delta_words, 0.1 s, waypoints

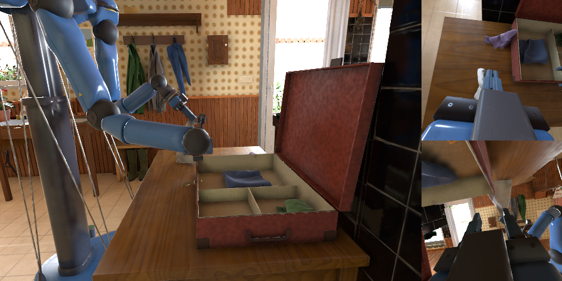R -49 240 817, -3 38 93, -100 0 -3, 50. L -88 163 1088, 67 74 -4, -6 0 -100, 2. Base. Camera 388, -1 24 97, 100 2 0

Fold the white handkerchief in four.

R left 1 tipaway 0 L left 11 up 45 near 22 tipleft 1 close 2 B500500500
